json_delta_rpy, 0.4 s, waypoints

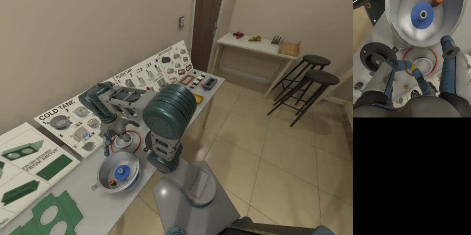R 395 242 158, 0 0 -100, 85 52 0, 9, tips 0 -13 156, 97 0 156, 0 14 157, -97 0 156. Base. Camera 10 130 679, 58 -28 -77, -43 -90 0

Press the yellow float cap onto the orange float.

{"arm": {"position": {"x": -118.3, "y": 86.4, "z": 7.2}, "rotation": {"roll": 0.3, "pitch": 0.2, "yaw": -1.4}, "grip": 0.00, "thumb": {"thumb_x": 0.0, "thumb_y": 12.8, "thumb_z": -6.7}, "index": {"index_x": 0.7, "index_y": 0.0, "index_z": -0.1}, "middle": {"middle_x": 0.0, "middle_y": -19.4, "middle_z": -11.8}, "ring": {"ring_x": 0.2, "ring_y": 0.0, "ring_z": 0.1}}, "base": {"forward": 0.1, "left": 0.0, "turn_left": 0.0}}
